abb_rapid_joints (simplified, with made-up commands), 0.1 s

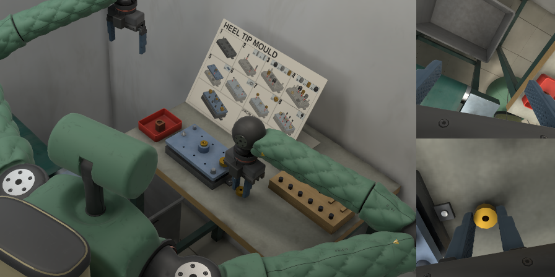R joints 95 47 -83 135 -80 95 -77, 517 -117 26, -1 0 -100, -24 -97 0, 29. L joints 103 64 -79 102 100 -110 41, 720 439 182, 0 0 -100, 0 -100 0, 110. Torso joints 451. Camera -594 -631 1283, 65 37 -66, 54 -84 6
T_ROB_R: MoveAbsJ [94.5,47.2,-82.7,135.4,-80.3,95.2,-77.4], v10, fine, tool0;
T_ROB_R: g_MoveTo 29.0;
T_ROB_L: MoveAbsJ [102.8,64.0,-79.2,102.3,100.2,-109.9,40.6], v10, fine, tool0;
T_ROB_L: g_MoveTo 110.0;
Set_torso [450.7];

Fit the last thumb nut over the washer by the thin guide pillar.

T_ROB_R: MoveAbsJ [95.7,47.1,-81.4,135.0,-78.3,96.1,-77.5], v100, fine, tool0;
T_ROB_R: g_MoveTo 19.5;
T_ROB_L: MoveAbsJ [102.8,64.1,-79.2,102.3,100.2,-109.9,40.6], v10, fine, tool0;
